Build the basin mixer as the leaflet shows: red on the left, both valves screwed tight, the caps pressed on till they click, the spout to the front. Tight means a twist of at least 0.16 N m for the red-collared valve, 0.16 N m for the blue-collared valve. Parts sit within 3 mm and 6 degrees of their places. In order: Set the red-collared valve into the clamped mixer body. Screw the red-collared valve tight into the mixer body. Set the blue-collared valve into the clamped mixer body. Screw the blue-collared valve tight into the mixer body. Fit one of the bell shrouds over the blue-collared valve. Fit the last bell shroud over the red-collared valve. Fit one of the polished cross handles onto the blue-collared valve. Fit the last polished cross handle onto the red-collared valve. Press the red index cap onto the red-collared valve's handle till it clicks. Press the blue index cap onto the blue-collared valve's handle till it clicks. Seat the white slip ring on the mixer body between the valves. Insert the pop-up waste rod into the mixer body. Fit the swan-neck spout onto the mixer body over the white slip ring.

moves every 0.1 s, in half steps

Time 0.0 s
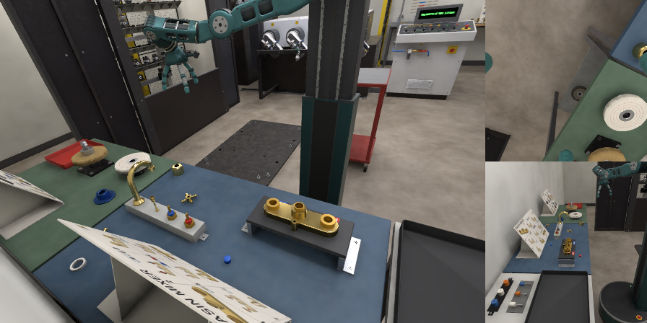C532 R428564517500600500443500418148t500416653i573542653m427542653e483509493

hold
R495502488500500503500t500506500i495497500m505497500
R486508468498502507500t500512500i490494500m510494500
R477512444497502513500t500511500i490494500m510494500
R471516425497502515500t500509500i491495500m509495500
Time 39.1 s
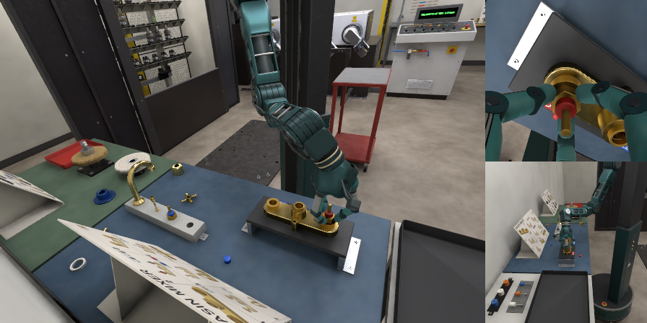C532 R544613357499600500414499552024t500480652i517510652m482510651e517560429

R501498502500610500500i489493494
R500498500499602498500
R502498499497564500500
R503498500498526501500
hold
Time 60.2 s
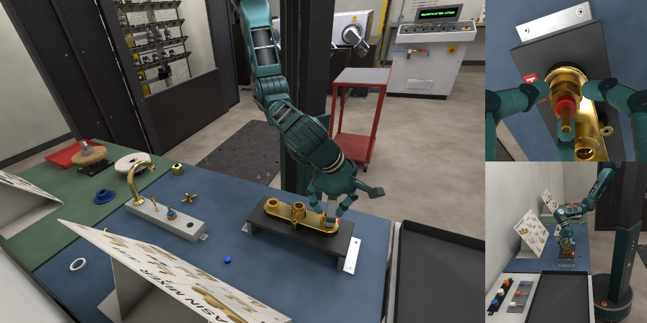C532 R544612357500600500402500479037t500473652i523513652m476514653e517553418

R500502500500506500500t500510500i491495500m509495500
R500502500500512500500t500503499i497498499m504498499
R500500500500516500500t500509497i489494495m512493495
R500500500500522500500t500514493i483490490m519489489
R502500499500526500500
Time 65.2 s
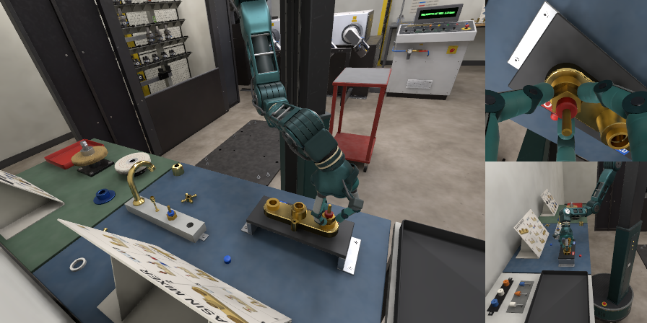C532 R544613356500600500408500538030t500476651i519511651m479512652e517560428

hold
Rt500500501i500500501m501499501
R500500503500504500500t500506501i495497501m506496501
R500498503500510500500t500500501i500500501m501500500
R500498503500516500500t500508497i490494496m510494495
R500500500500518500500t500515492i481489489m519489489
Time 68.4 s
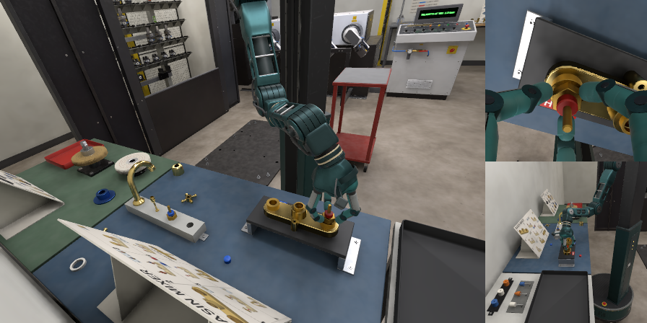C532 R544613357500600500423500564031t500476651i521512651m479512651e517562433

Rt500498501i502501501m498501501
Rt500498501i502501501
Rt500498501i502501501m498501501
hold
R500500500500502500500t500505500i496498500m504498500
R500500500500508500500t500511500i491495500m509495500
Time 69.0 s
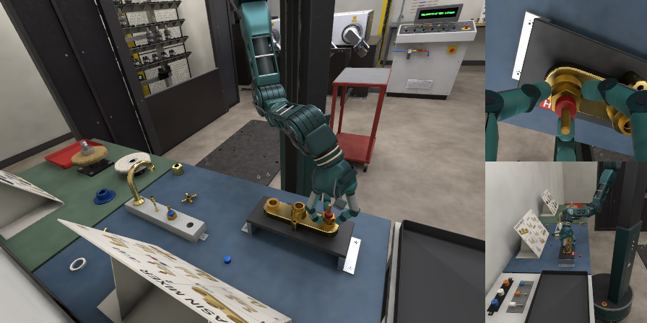C532 R544613357500600500424500565032t500476653i521512652m479512652e517562433

R500500500500514500500t500504499i496498499m504498499
R500500500500518500500t500509495i488493494m512493494
R500500500500522500500t500516491i480489488m520488488
R500498500500524500500t500518491i479488487m521488487
R500498500500532500500t500519491i478487487m522487487
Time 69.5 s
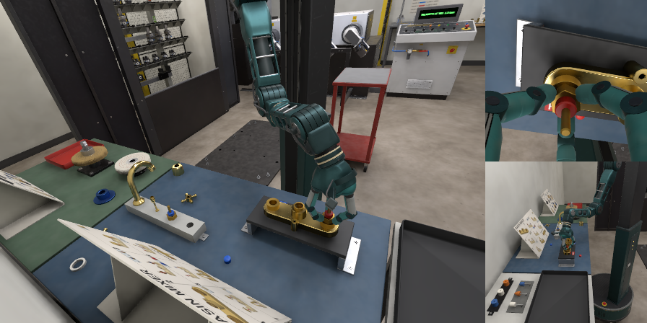C532 R544613357500600500438500578023t500480651i517510651m483510651e518563434

R500496500500540500500t500519490i477487485m523487485
R500496500498534501500i477487486
R500496500498518501500
R500496500
hold
R500496500500502500500
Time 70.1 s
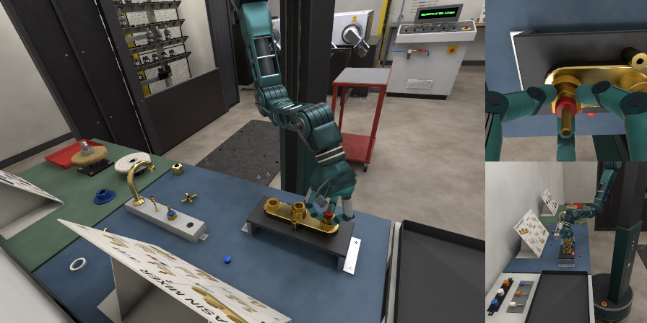C532 R544613357500600500454500589022t500480651i517510651m483510651e519564436

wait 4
R500494500
hold
hold
R500494500500496500500t500510496i488493494m512492494
R502494499500492500500t500499500i499500500m501500500
R502494499500490500500i501500500m499500500
R500494500499482498500t500498500i501501500m499501500
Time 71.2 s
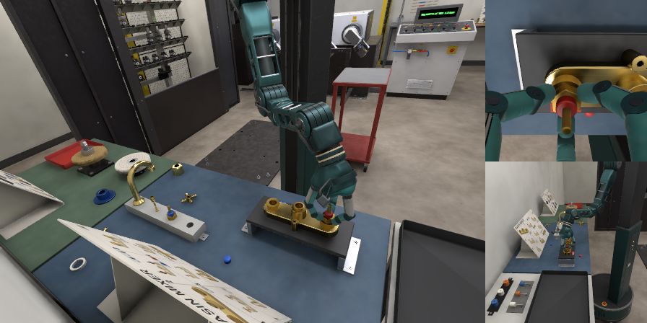C532 R544613357499600500449500586026t500479652i519511652m481511652e519563435

R500498503500448500500t500498500i501501499m499501499
R500502503501410502500t500497500i501501499m499501499
R500502500503390500500i502501499
R499502498502390499500
R499500498500402497500
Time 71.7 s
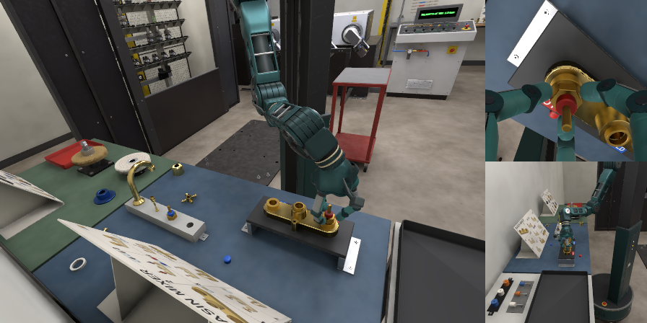C532 R544612357499600500404499527032t500476652i521512651m479512651e517559427

R500500500502422499500t500499500i501500500m499500500
R501498502500454500500t500498500i502501501m498501501
Rt500498501
Rt500498501m498501501
R500500500
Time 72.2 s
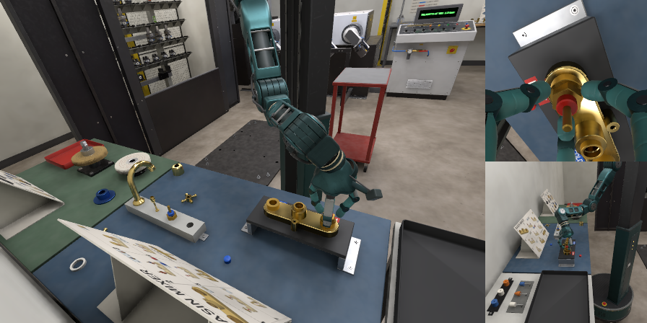C532 R544612357500600499401500490035t500473652i523513652m478513652e517554421

Rt500502500i499499500m501499500
R499502498500508500500t500508500i494497501m507496501
R499502498500514500500t500504500i498499500m502499500
R500502500500516500500t500506498i492496497m508495497
R500500500500518500500t500512494i484491492m516491491
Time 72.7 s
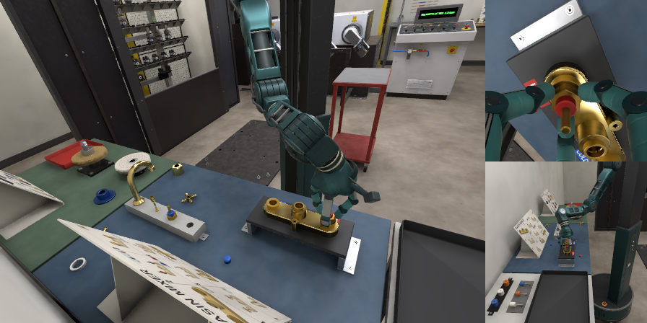C532 R544613357500600500400500498027t500478652i519511652m481511652e517555422

R500500500500522500500
R502498499500528500500t500513494i485491492m516491491
R500498500500536500500t500514494i483490491m518489490
R500498500500542500500t500516492i481489489m521488488
R500498500500528500500t500518491i479488487m523486486
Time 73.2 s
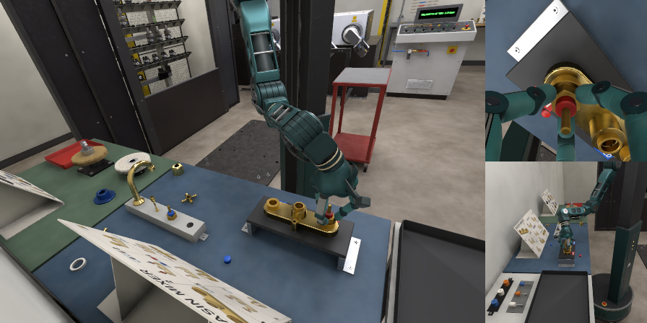C532 R544613357500600500403500526023t500480651i517510651m482510651e516558426

R502498499499512498500t500519490i477487486m524486485
hold
hold
R502498499498516501500
R502498499498528501500
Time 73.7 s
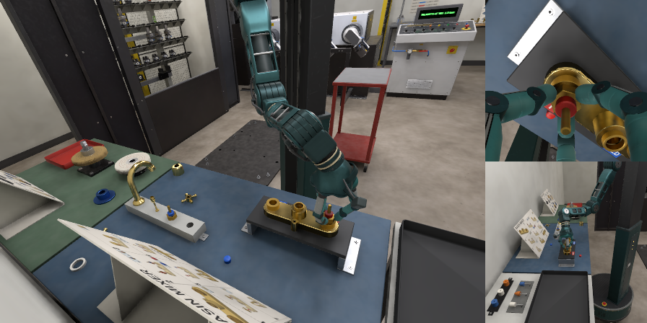C532 R544613357500600500405500532023t500480651i517510651m482510651e516559427

R502498499500524500500
hold
hold
R500496500t500514493i482490489m519489489
Rt500505498i494496497m507496497
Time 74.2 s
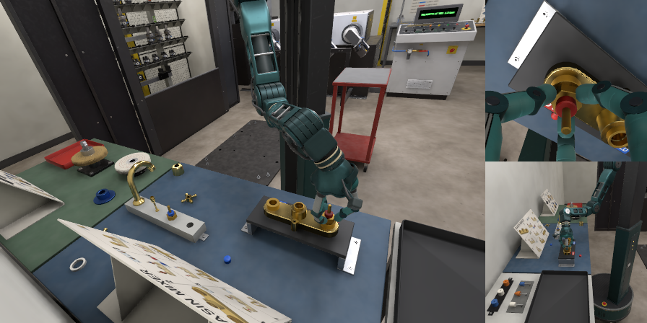C532 R544613357500600500408500539024t500480651i517510651m482510652e517560428

Rt500499500i500500501m499500500
R500492500i499500500
R500482500t500501500m501499500
R498470501m502499499
R494446502i499500499
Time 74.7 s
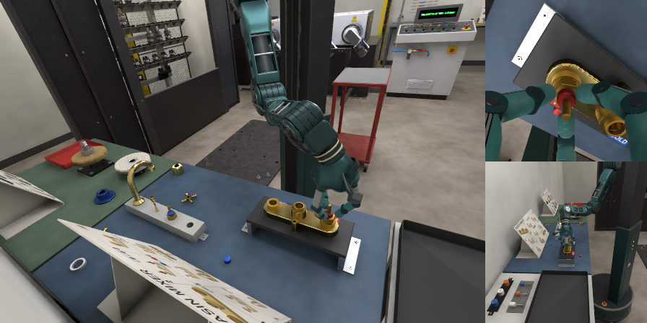C532 R544608357500600500409500542024t500480652i517510651m481511652e517560428

R484428506500504500500t500499500i501501500
R459422511i502501501m499500501
R433430517501504502500t500498501i502501501
R414448522501504502500
R404466526503504500500
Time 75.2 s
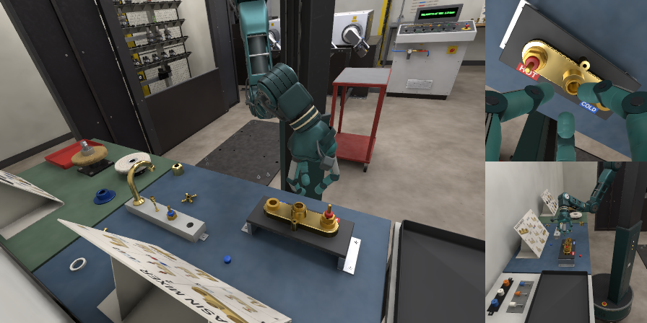C532 R529590361500600499411500545028t500478653i519511652m481511653e512560428

R397484526503504500500
R397494526501504502500
R397500526501504502500
R397502526501504502500
R397508526500504500500
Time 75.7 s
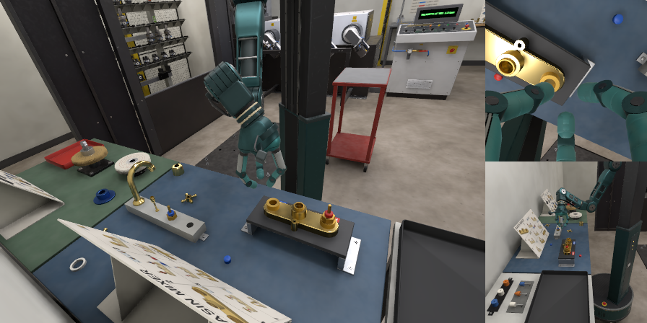C532 R502589368500600499413500549028t500477653i519511652m481511653e500562433

R397510526500504500500
R397512526501504502500
R398514525501504502500
R398518525501504502500
R398520525501504502500
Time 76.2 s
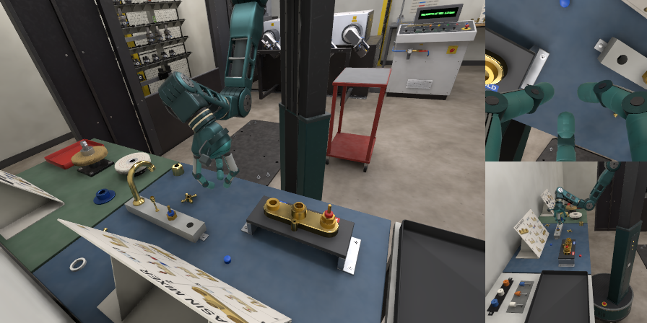C532 R474593375500600500414500552028t500477653i519511652m481511653e489562437

R398520525501506502500
R401522525
R401526525500504500500
R400528524500504500500
R403532524500504503500
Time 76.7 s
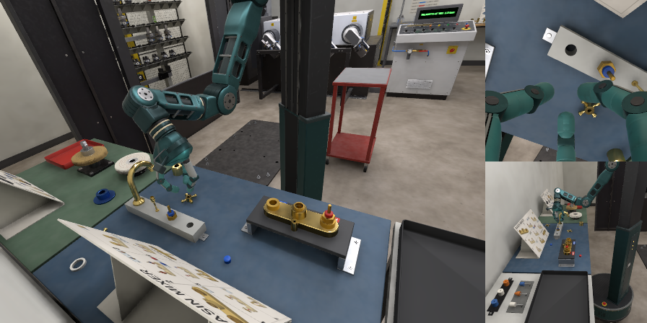C532 R447600381500600500417500555028t500477653i519511652m481511653e477559438

R407538523500504503500
R423548520500504500500
R440552516500504500500
R468544509
R490530503
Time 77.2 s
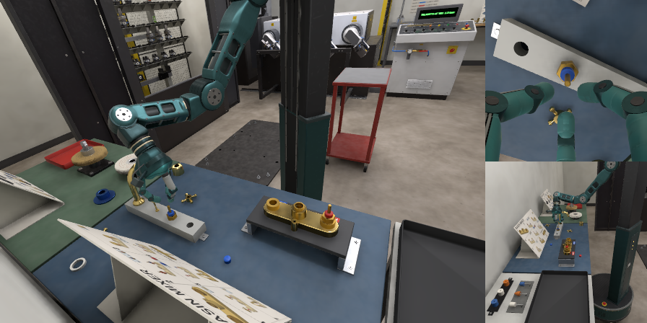C532 R432612386501600500418501557028t500477653i519511652m481511653e468554439

R500518500
hold
hold
hold
hold
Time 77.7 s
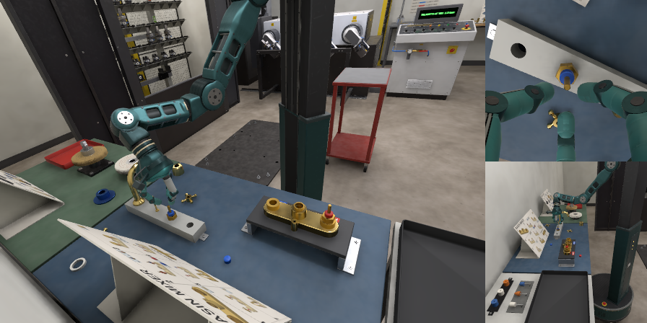C532 R432613386500600500418500558028t500477653i519511652m481511653e468554439

hold
hold
R500502500
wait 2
R500500500
hold
R502506499t500506500i497498501m505497500
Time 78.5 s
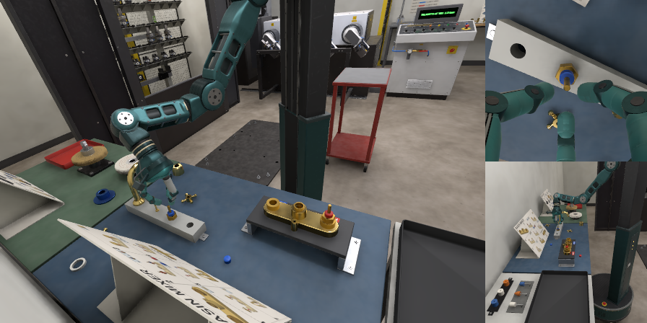C532 R432614386500600500418500558028t500477653i519511652m481511653e468554439

R499516498
R499526498t500506500i496498500m505497500
R499534498t500506500i495497500m505497500
R499534498t500506500i495497500m505497500
R499526498t500506500i495497500m505497500
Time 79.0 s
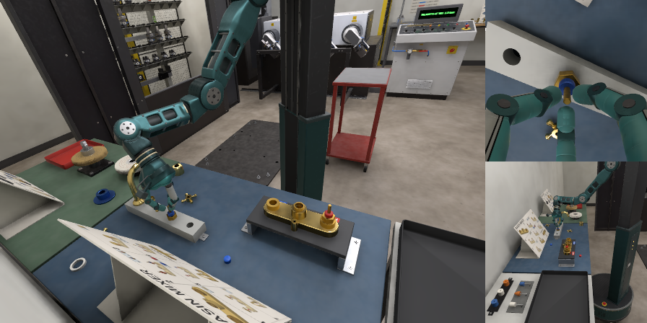C532 R432621385500600500418500557012t500487653i513508653m488507653e467553438

R500516500t500506500i495497500m505497500
Rt500506499i495497499m505497499
Rt500500499i495497499m501500499
Rt500504498i496498498m505497497
R498502501t500507496i492495495m509495494
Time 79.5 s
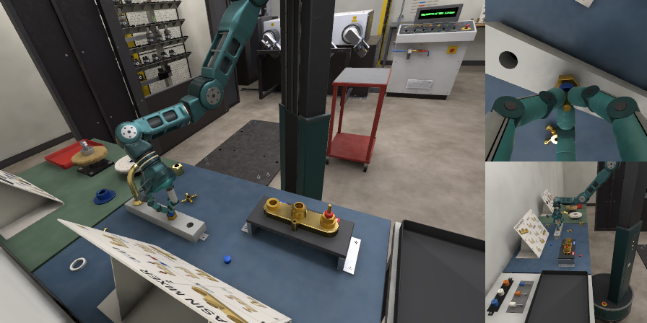C532 R432622385500600500418500557005t500490653i509505653m490506653e467553438

Rt500508497i492495495m510494495
hold
hold
R500496500t500507496
R500490500
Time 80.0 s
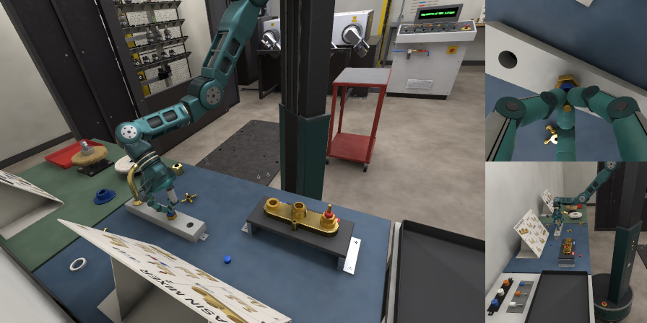C532 R432622385500600500418500558003t500491653i509505653m491505653e467553438

R500482500
R500474500
R500462500
R500450500t500508497i491495495m511494494
R500442500t500509496i490494494m512493493
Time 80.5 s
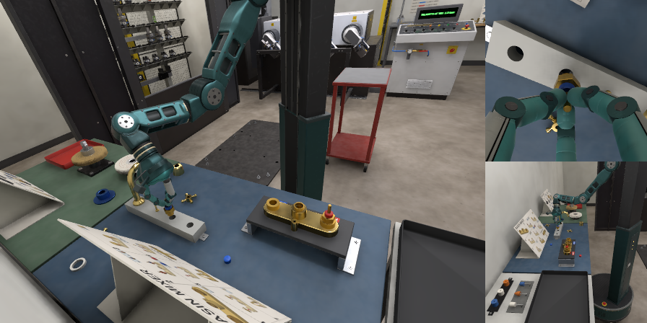C532 R432614385500600500418500557003t500492653i509505653m491505653e468554438

R500440500i488493493m513492492
R500448500t500509495
R500466500
R500480500
hold
